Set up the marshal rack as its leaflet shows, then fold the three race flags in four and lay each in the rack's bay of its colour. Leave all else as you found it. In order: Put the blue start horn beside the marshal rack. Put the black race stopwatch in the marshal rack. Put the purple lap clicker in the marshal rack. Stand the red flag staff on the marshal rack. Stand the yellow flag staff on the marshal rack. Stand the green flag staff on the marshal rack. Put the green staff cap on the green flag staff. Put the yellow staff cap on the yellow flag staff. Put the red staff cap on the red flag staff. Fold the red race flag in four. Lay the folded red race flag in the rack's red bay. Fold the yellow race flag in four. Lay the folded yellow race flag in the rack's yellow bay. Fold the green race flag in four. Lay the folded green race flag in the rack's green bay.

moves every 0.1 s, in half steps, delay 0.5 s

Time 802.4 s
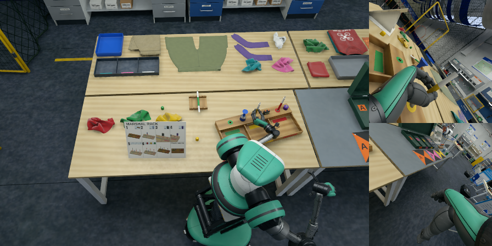C558 R696868362500600500595500531096t515488623i521606624m504606625r487607622l472604602e660877293 L637898526495495600600506505012t517467624i523440626m507441626r489457556l478458551e592906439

hold
L500496500
Lt499496499
L500496500
hold
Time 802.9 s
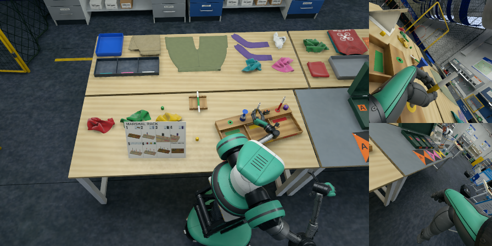C558 R696868362500600500595500531096t515488623i521606624m504606625r487607622l472604602e660877293 L637898526495495600600506505011t517467624i523441626m507441626r489457556l478458551e592906439

Lt499495499i499502500
hold
Lm499502499
Lt500495498
hold
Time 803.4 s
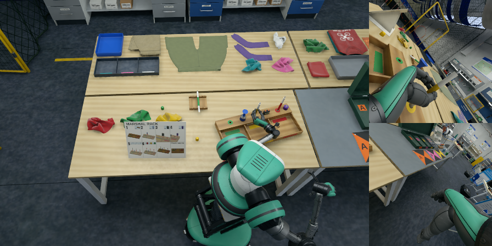C558 R696868362500600500595500531096t515488623i521606624m504606625r487607622l472604602e660877293 L637897525495495600600506505011t517467624i523441626m507442626r489457556l478458551e592906439

L500502500499500499500i500503499
L500504500
L500504500
Lt500500499i500497499m501496499
Lt500501499i500495499
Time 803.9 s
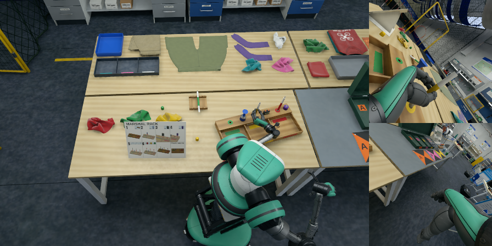C558 R696868362500600500595500531096t515488623i521606624m504606625r487607622l472604602e660877293 L637897525495495600600506505011t516466624i523441626m506441626r489457556l478458551e592906439

Lt500502499i500495499m501495499
Lt500503500m500497501
Lt500508501i500494500m500493500r500500503l500501501
Lt499512502i500491501m500490501r500500504l501502505
Lt499510501r500501504l500502504
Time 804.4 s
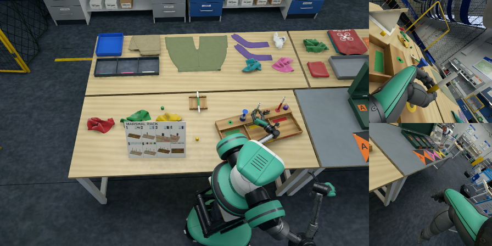C558 R696868361500600500595500531096t515488623i521606624m504606625r487607622l472604602e660877293 L637898526495496600600506505011t516466623i523440626m506441625r489457556l478458551e593906439

Li501495500r500502506l501502506
Lr501503504
Lr501502503l501501504
Lr500500502
Lr500500502l500500501
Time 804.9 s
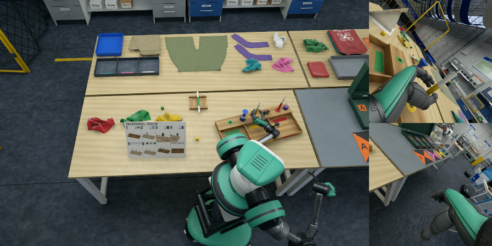C558 R696868361500600500595500531096t515488623i521606624m504606625r487607622l472604602e660877293 L637898526495496600600506505028t516474624i523431625m507431625r490457558l478459552e593906439

hold
hold
L500488482
L501476459
L500460441497500500500
L496448436493500498500
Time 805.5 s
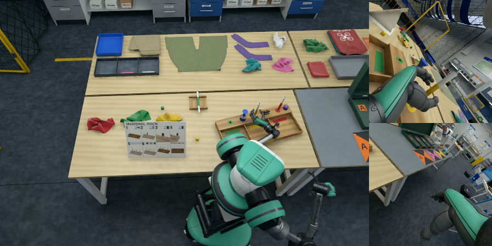C558 R696868361500600500595500531096t515488623i521606624m504606625r487607622l472604602e660877293 L637898526495496600600506505038t515480624i524426625m507427626r490460565l479461559e593906439

L484434455483498496500e493506477
L471426480475498496500e501500489
L466422498471498494500e512496495
L465424500469498493500e526492496
L466424498466498493500e538486501
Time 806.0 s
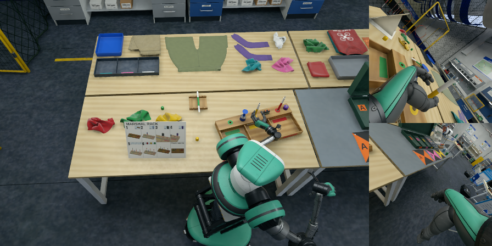C558 R696868362500600500595500531096t515488623i521606624m504606625r487607622l472604602e660877293 L637892517495498600600506505039t515480624i524426625m507427626r490460566l479461559e591907435

L465426500468498494500e542482508
L447452516466500495500e528486513
L429484535466500498500
L417502548466502498500
L414506551467502500500
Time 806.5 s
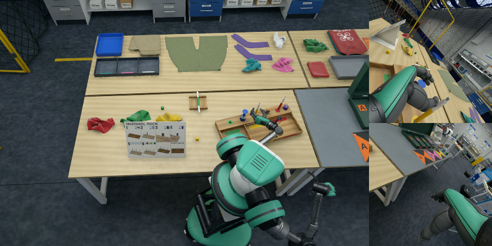C558 R696868362500600500595500531096t515488623i521606624m504606625r487607622l472604602e659877293 L629875513495522597600502505039t515480624i524426625m507427626r490460566l479461559e593907431

L412508552467500500500
L414508554467500500500
L416508554466500498500e504484553
L419508554466502498500e503482560
L418510552465502500500e500478562
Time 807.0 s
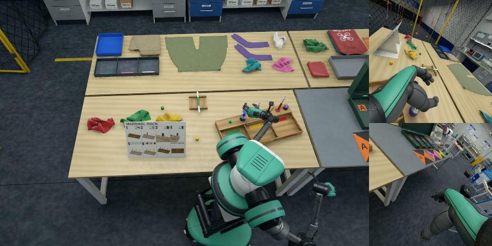C558 R696868362500600500595500531096t515488623i521606624m504606625r487607622l472604602e659877292 L614869519497550586600500504039t515480624i524426625m507427626r490460566l479461559e599904434

L415510552465502500500e497474562
L412510552467500500500e508466560
L412512552469500498500m499501499e529458550
L418524550472500499500t500496500i500502500m499503499r500500499e545452538
L424534550474500501500t500499501m500501500r500500501e541450533
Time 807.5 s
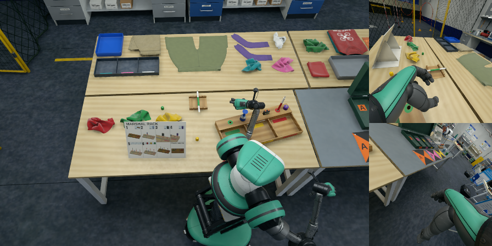C558 R696868361500600500595500531096t515488623i521606624m504606625r487607622l472604602e659877292 L593872532499573568600500502039t515480624i524426625m507427626r490460566l479461559e600901445

L427544547477500502500t500497500i500501500m500502500r500499500e514462539
L427544547477500502500t500501500m500500501r500500501
L427546547477498502500
L427544547477498502500t500501500i500499500
L425546548477500502500i500501500
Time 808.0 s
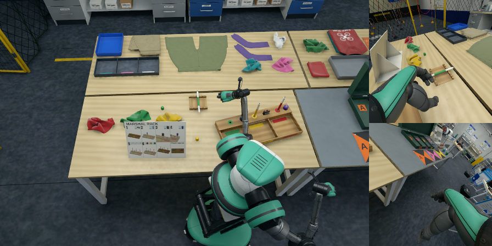C558 R696868362500600500595500531096t515488623i521606624m504606625r487607622l472604602e659877292 L571877544500589545600499501036t515478624i524427625m506428625r490460565l479461559e604892458

L424546550479500500500t500499500
L422548548477500499500t500496500m500503499r500500499
L421546547476500500500t500499500i500501500m500501499
L421544550477500502500t500497500m500502499
L428546551480500502500t500501500m500499500
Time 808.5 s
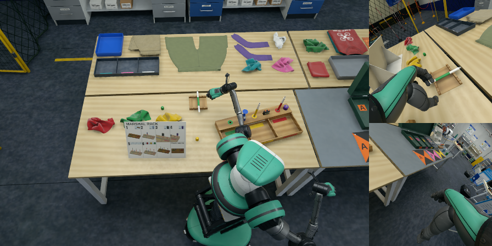C558 R696868362500600500595500531096t515488623i521606624m504606625r487607622l472604602e660877293 L553889556500597525600500502036t515478624i524427625m506428626r490460566l479461559e601884470

L453552540487500501500
L480556526
L498552513
L501540507
L500524503
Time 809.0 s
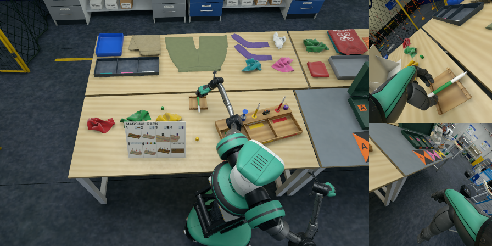C558 R696868362500600500595500531096t515488623i521606624m504606625r487607622l472604602e660877292 L533901567501600504600499501031t515476624i524429625m506430625r490460566l479461559e586874485

hold
hold
hold
hold
L500508500t500498500m500501500
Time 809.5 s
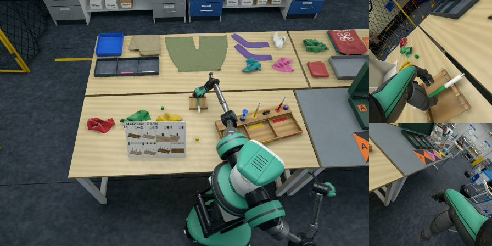C558 R696868361500600500595500531096t515488623i521606624m504606625r487607622l472604602e660877293 L529913572501600500600499501033t515477624i524429625m506429625r490460566l479461559e576869489

L499518501500498500500t500494499i500502500m500503499r500500499l500499499
L497528500t500499500i500500501m500501500r500500501l500499500
L496532501500498500500t500495499i500503500m500503500r500500499l500500499
L496532498500498500500t500502501i500501500m500500501r500500501l500500501
L496526498t500498500i500502499m500501500
L496518498t500502501m500499500
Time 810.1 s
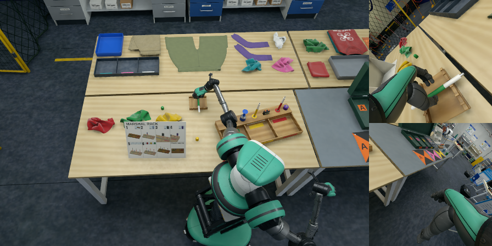C558 R696868361500600500595500531096t515488623i521606624m504606625r487607622l472604602e660877293 L529915572500600500600500502032t515476624i524429625m506430625r490460566l479461559e576869489

L497514500
L497508500500498500500
Li500500501
hold
hold
